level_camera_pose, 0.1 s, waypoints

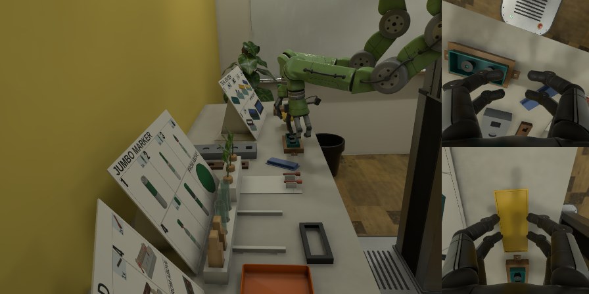R 279 464 1468, 0 100 0, 99 0 -12, 43, tips 18 -33 147, 18 26 146, -18 28 146, -18 -32 147. L 259 451 1151, 6 100 2, 15 1 -99, 35, tips 18 26 131, 18 -25 131, -18 -25 131, -18 25 131. Base. Camera 526, -3 38 92, 100 8 0
R570616617500600500599500488043t500500500i500500500m500500500r500500500 L565613538506600502515501401035t500500500i500500500m500500500r500500500 B500500500

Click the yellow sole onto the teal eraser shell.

R569611612500600501599500487029t500525492i500462483m500463484r500541484 L564613530505600501523500403034r500500499 B499500500
